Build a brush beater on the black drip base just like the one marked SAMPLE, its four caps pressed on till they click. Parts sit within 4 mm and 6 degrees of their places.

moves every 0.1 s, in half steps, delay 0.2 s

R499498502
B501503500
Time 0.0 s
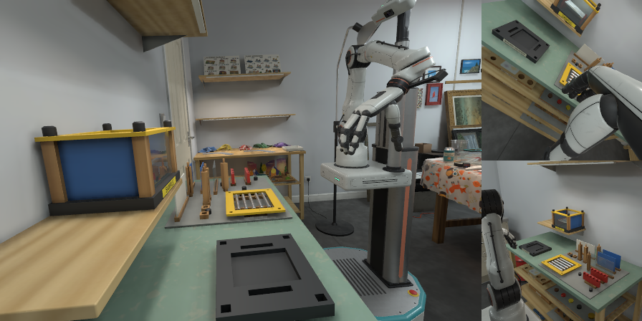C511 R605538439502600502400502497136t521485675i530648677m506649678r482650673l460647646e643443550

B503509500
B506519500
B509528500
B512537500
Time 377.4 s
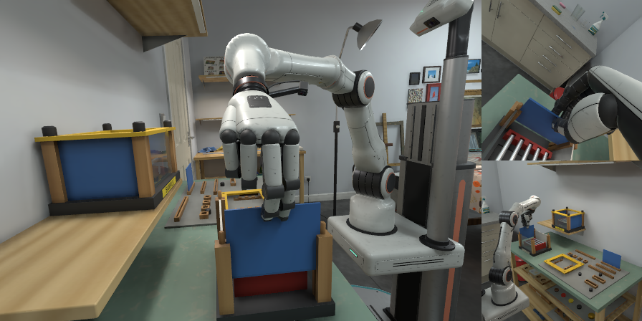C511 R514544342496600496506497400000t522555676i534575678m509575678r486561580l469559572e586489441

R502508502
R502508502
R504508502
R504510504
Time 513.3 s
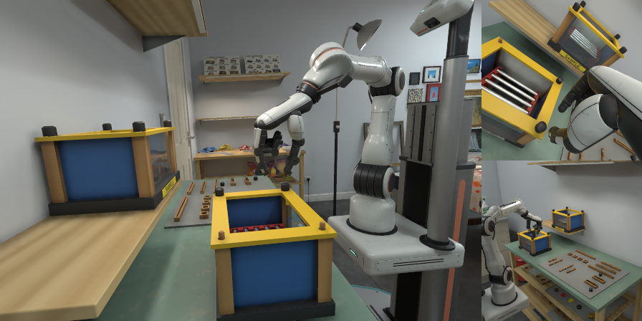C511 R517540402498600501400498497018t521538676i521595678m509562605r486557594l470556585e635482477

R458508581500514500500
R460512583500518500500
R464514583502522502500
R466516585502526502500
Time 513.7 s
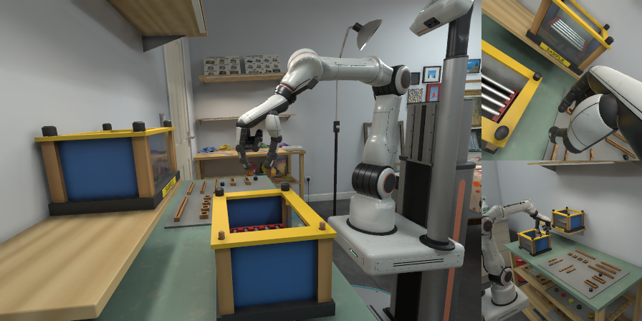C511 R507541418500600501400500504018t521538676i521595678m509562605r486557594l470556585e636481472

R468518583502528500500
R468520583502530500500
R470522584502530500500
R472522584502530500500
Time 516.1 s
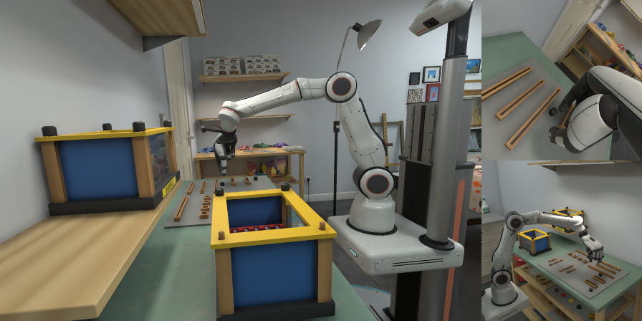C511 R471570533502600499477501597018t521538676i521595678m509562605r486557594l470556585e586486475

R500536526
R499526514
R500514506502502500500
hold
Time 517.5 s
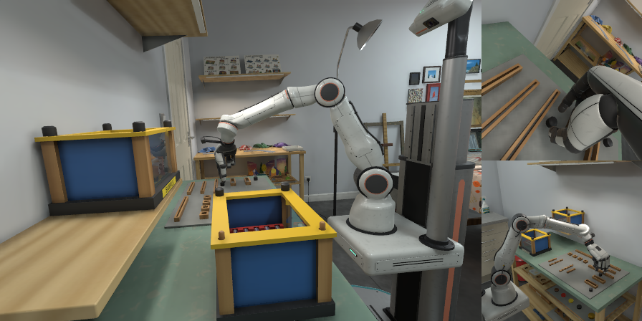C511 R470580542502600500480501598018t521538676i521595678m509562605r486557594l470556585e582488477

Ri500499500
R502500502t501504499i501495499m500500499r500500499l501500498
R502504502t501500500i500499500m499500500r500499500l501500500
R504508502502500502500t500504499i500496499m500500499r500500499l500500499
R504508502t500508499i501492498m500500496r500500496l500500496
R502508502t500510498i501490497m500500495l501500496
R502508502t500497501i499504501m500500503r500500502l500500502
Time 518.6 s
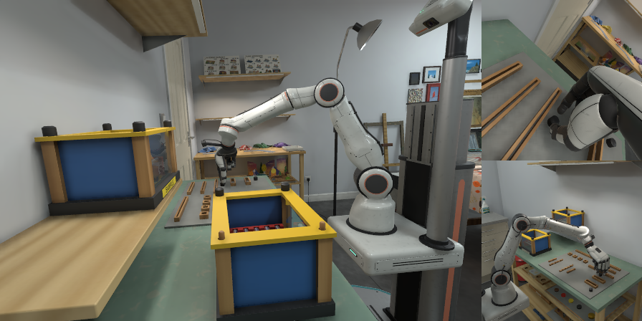C511 R470584543501600501480500598012t522543676i522592677m509561604r486557593l470556584e582489478

R502504500
R502502502
R502502500
hold
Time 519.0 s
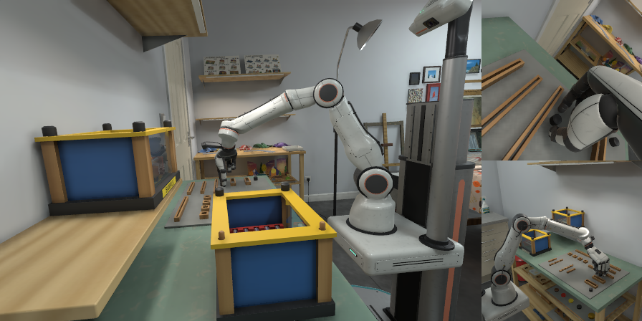C511 R470586543501600501480500598017t521540677i521593678m509562606r486557593l470555584e581489478

R502500500
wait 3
R500498498
hold
R500498496
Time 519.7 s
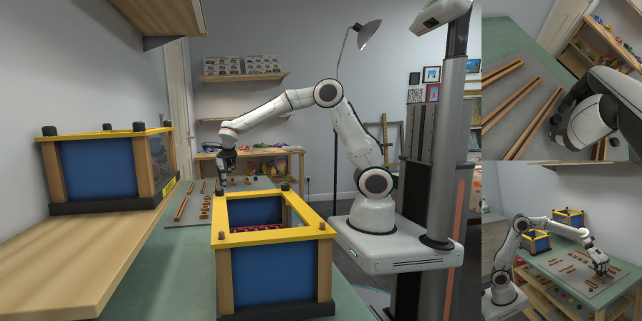C511 R470586543501600500480500598017t521540677i521593678m509562606r486557593l470556584e581489478

hold
hold
hold
Rt500505500i500497500
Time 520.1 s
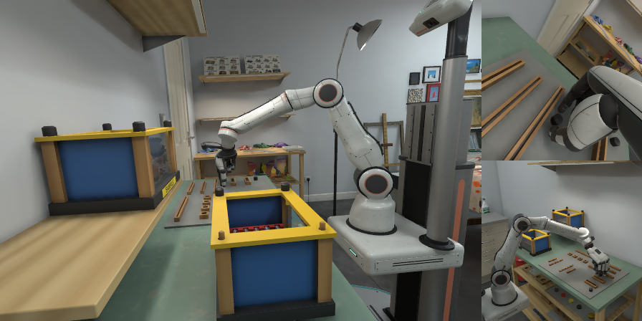C511 R470586542501600501480500598016t521540677i521593678m509562606r486557593l470556584e581489478

Rt500506500i500496500
hold
Rt500505500i500496500
Rt500504500i500496500
Rt500504500i501496500
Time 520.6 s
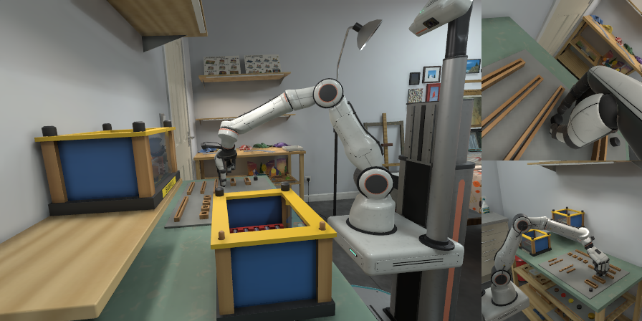C511 R470586542501600501480500598008t522546677i522589678m509562606r486557593l470556584e581489478

Rt500502499i500499499m500500499
Rt500506498i500495498m500500497r500500498l501500498
Rt501510497i501491497m500499495r500500496l501501496
Rt501510497i502490498m500500495r500500496
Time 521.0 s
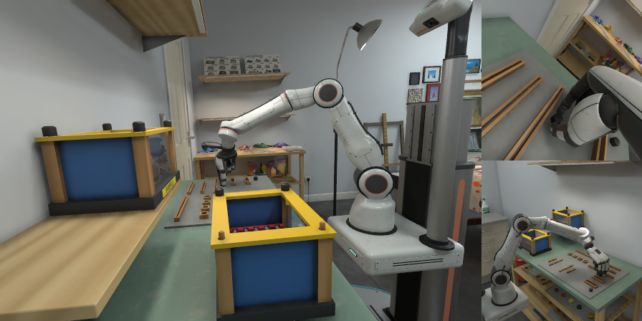C511 R470586542501600501480500598006t522548677i522588678m509562605r486557593l470556584e581489478

Rm500500495r500500496l501501496
Rm500500496r500500496l501501497
Rm500500496r500501496l500501497
Rm500500496r500501496l500500497
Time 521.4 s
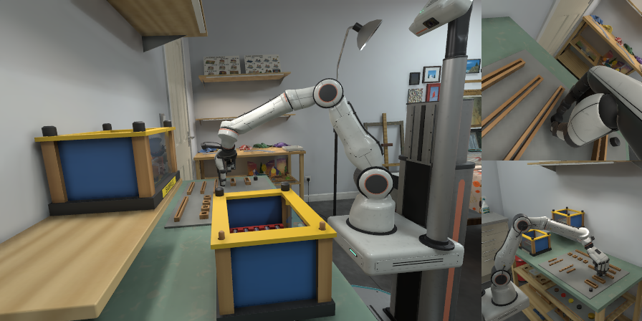C511 R470586542501600501480500598004t522549676i523587678m509562599r486557588l470557579e581489478

Rm500500496r499501496l500501497
Ri501490497m500500496r499501496l500501497
R502496500m500500496l500501497
R502492500m500501496r500502498l500501498
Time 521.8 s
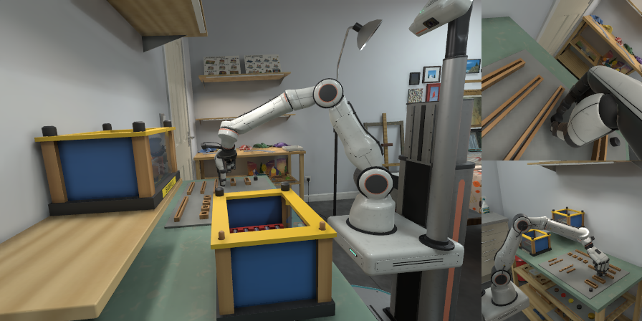C511 R470586542501600501480500598004t522549676i523587678m510563594r486558583l470558575e581489478

R502490500
R502490500
R502488500r499502499
R502484500
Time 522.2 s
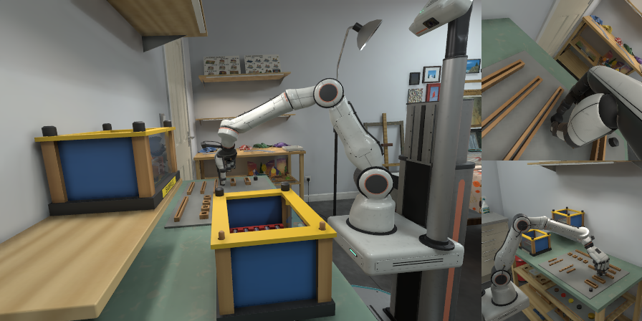C511 R470585542501600501480500598005t522549676i522587678m510564589r486560580l469559573e581489478

R502484498
R502484498
R502486500
R502490500
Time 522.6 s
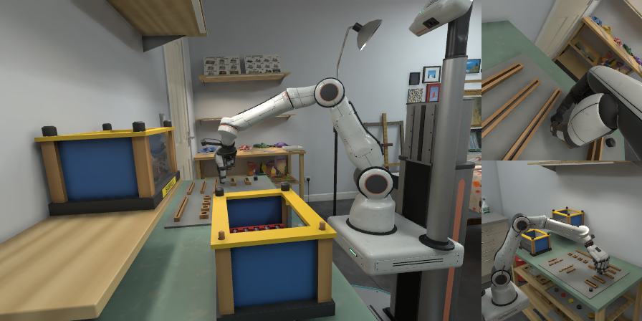C511 R470582542501600501480500598005t522549676i522587678m510564589r485561580l469559573e582488477

R502494500
hold
hold
hold
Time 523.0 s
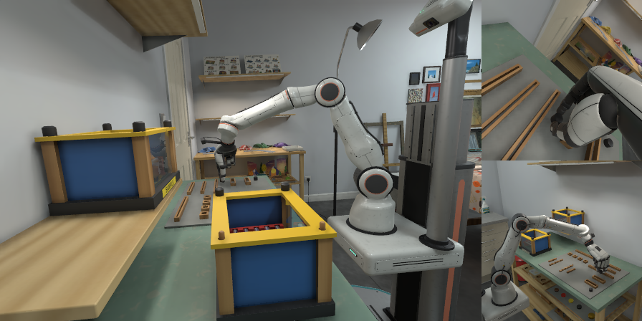C511 R470580542501600501480500598005t522549676i522587678m510564589r485561580l469559573e582488477

R502488494500496500500
R503474490500494500500
R505458482500490500500
R504452474500486500500
R505450462500482500500
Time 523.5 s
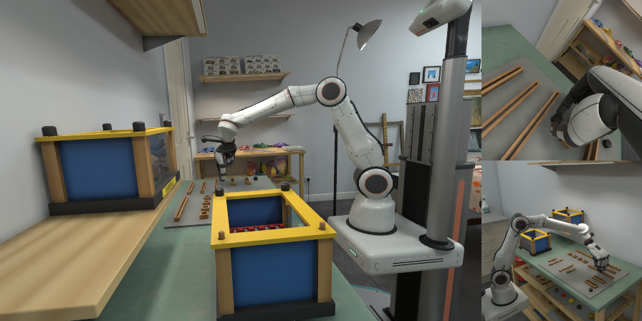C511 R470577541501600501477500597005t522549676i522587678m510564589r485561580l469559573e585487476

R504456448498478500500
R504462440498474500500
R505468435500474500500
R505472433500474500500
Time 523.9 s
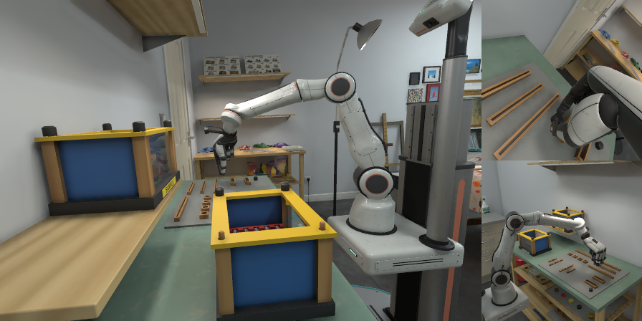C511 R470567531501600501462500593005t522549676i522587678m510564589r485561580l469559573e593484472

R507474433498476500500
R507478433498476500500
R505480431498476502500
R505482429498476500500
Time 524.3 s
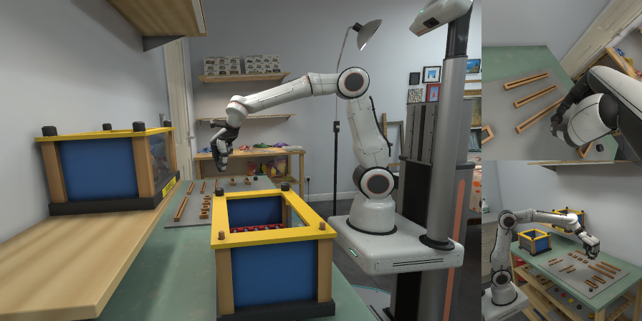C511 R471561516501600502445499584005t522549676i522587678m510564589r485561580l469559573e601481469

R505482429498476500500
R505482429498476500500
R505482429498476500500
R505484431498478500500
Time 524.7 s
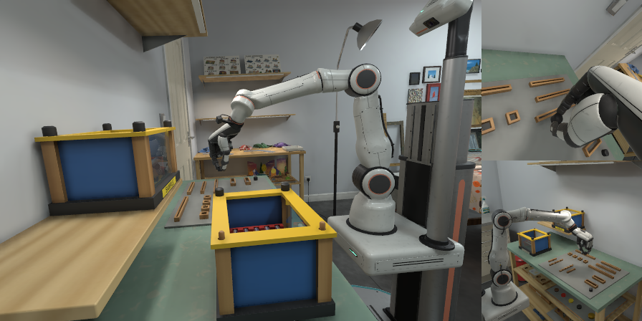C511 R472558499500600502431499572005t522549676i522587678m510564589r485561580l469559573e608480466

R505486431498478500500
R507486431498478500500
R507484431498478500500
R507482429498480500500
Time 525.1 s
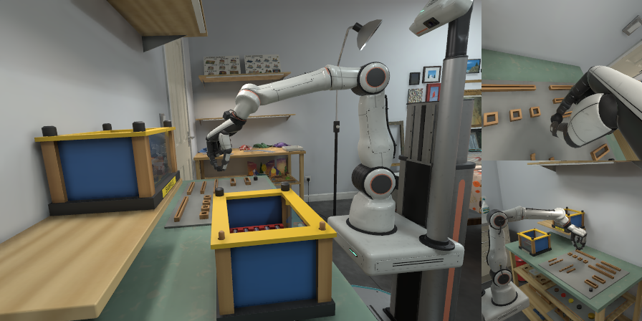C511 R474555483500600502419498559005t522549676i522587678m510564589r485561580l469559573e613480465

R505482431498480500500
R505480431498478500500
R505480433498478500500
R507482433498478500500
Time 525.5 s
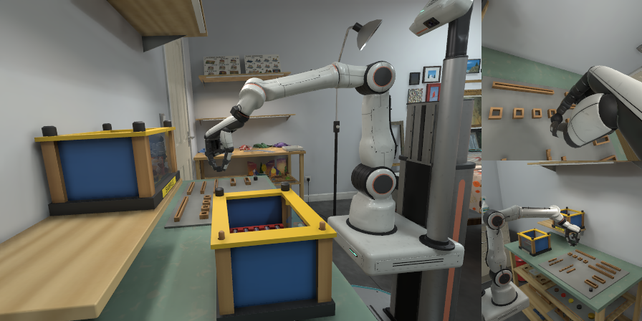C511 R475551469499600503412498548005t522549676i522587678m510564589r485561580l469559573e616480465

R507482433496478500500
R507480431496476500500
R507480431498476500500
R507482431498478500500
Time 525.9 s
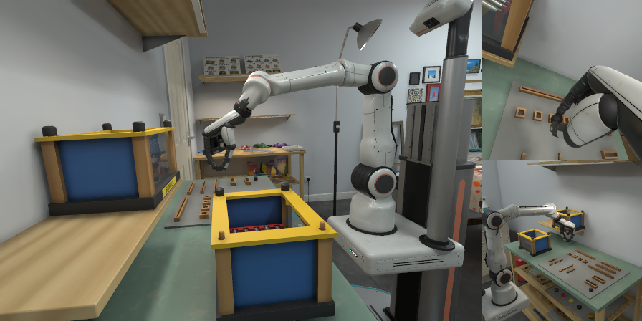C511 R477547452499600502405498530005t522549676i522587678m510564589r485561580l469559573e618479465

R507482431498480500500
R505484431498480500500
R505484431498480500500
R505484431498482500500
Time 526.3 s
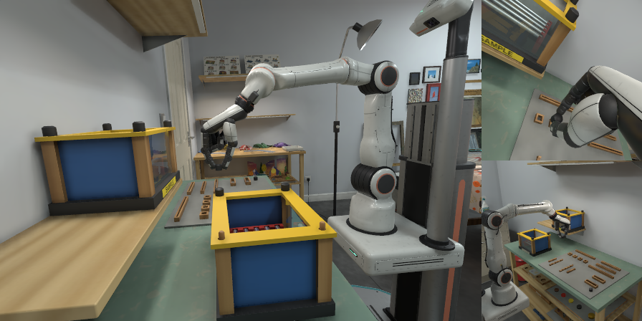C511 R479543436498600502401498514005t522549676i522587678m510564589r485561580l469559573e618479465

R507486431496486500500
R505490431496488498500
R505490431498490498500
R505492429498494500500
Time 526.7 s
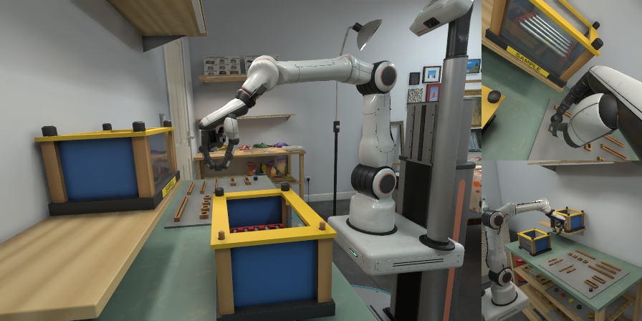C511 R480541422498600502400498503005t522549676i522587678m510564589r485561580l469559573e616480464

R507494429
R507496431498498500500
R507496431
R505498429
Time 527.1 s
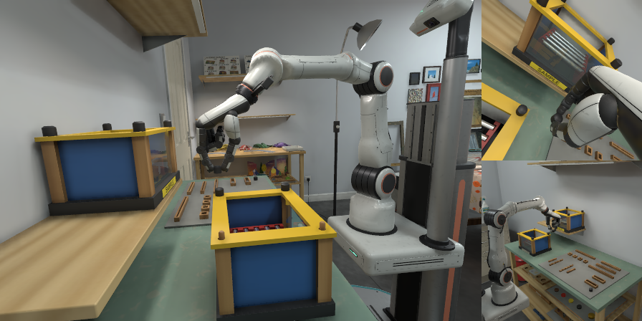C511 R482539405498600501400498498005t522549676i522587678m510564589r485561580l469559573e611480461

R505498429
R507500431
R507498431
R507498431
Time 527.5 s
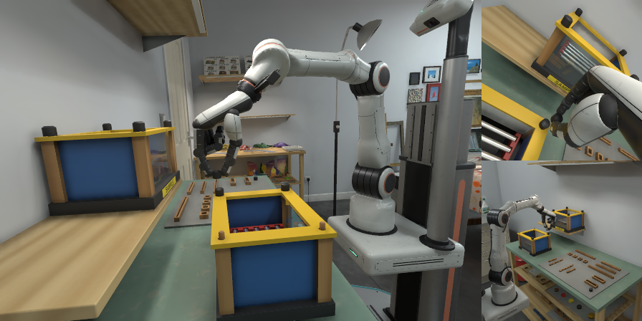C511 R483539389498600501400498497005t522549676i522587678m510564589r485561580l469559573e605481456

R507498429
R509498431
R511498431
R511500433
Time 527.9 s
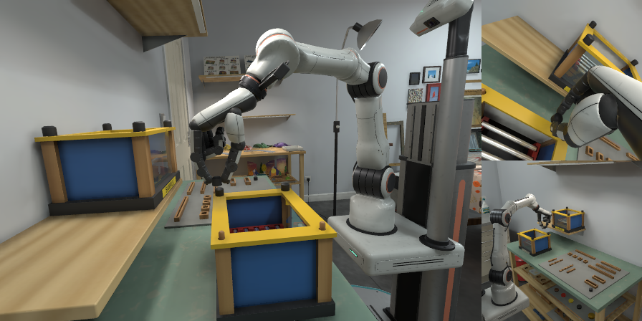C511 R484539373498600501400498497005t522549676i522587678m510564589r485561580l469559573e600483449

R511502433
R511504433t502509498
R509504433
R509506431
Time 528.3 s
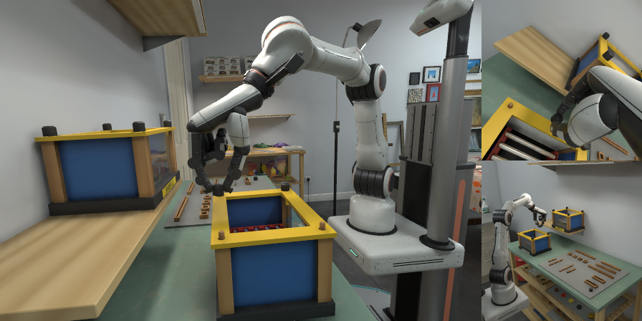C511 R486539358498600501400498497005t522549676i522587678m510564589r485561580l469559573e595486441

R509506433
R508510443
R507514455
R504516472
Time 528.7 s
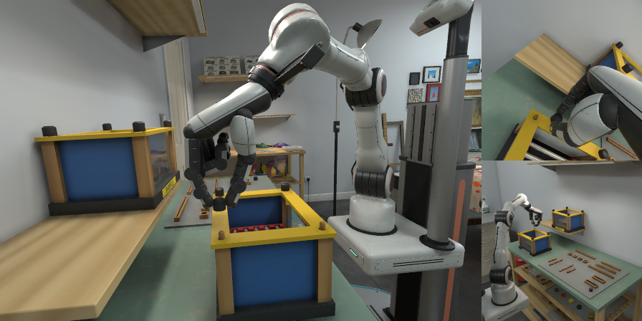C511 R488541342498600501400498497005t523549676i522587678m510564589r485561580l469559573e591491432

R503516486
R502508496
hold
hold
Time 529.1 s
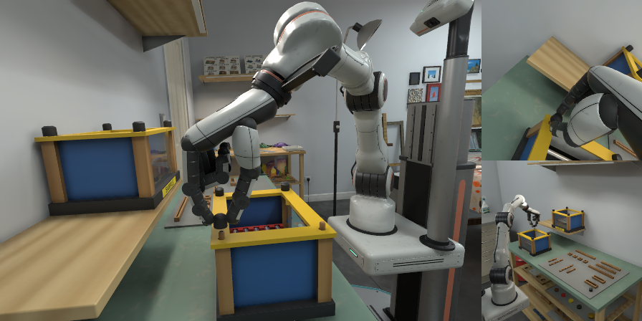C511 R488545337498600501400498497005t523549676i522587678m510564589r485561580l469559573e589493429

hold
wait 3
R500498506t499509498i501490497
hold
hold
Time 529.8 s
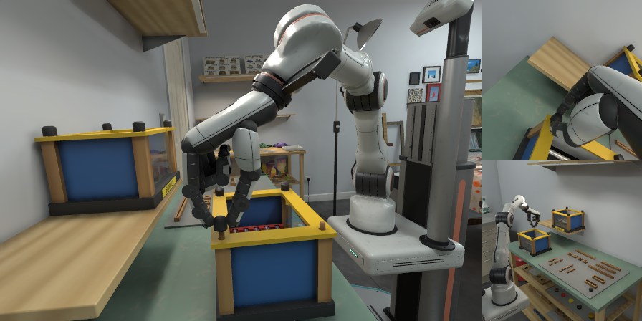C511 R488545337498600500400498497005t523549677i522587678m510564589r485561580l469559573e590492429

hold
hold
R504496502
R504498502
R504502502
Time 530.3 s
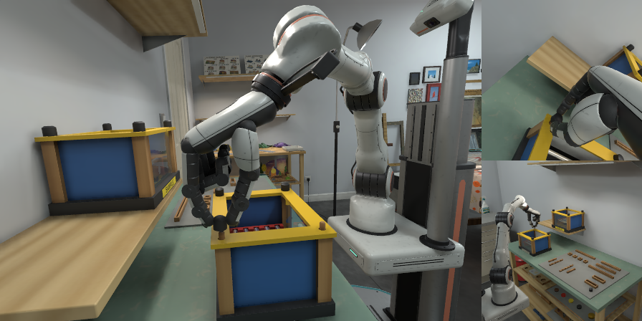C511 R488545337498600500400498497005t522549677i522586678m510564589r485561580l469559573e590492429

R502504502
R502502504
R500502504
R500502502
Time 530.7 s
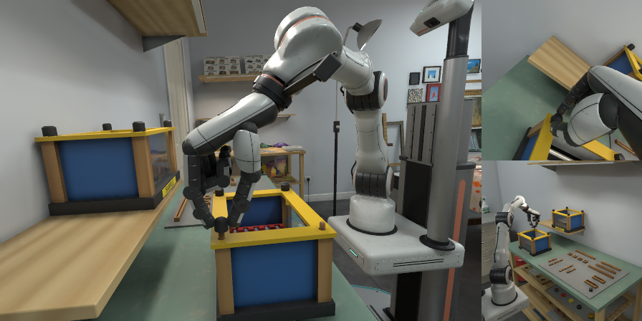C511 R488546337498600500400498497005t522549677i522586678m510564589r485561580l469559573e590492429

R502502502
R502502502
hold
R502502502
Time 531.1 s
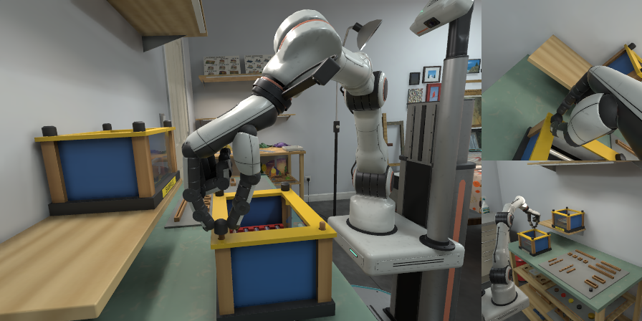C511 R488547337498600500400498497005t522549677i522586678m510564589r485561580l469559573e590492429

R502502502
R502502502
R500502504
R500504504
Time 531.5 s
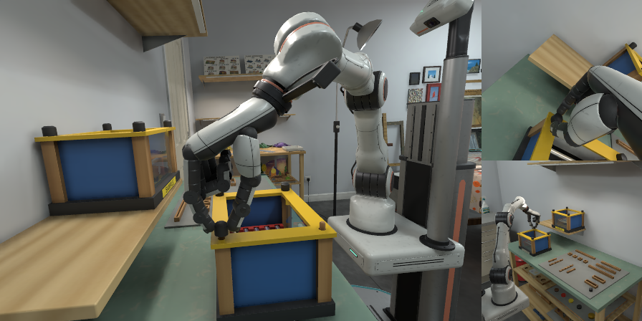C511 R488547337498600500400498497005t522549677i522586678m510564589r485561580l469559573e590492429

R502502502
R502502502
R502502502
R502502502
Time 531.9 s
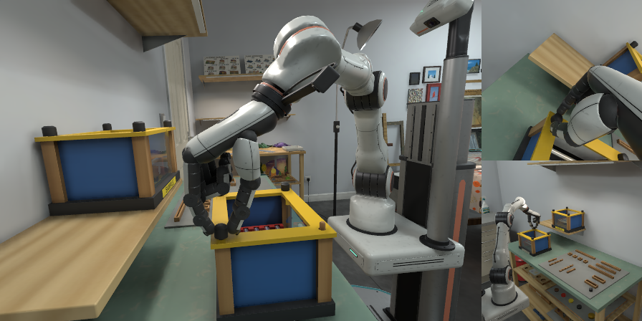C511 R488549337498600500400498497005t522549677i522586678m510564589r485561580l469559573e590492430

hold
R502500502
R502502502
hold
hold
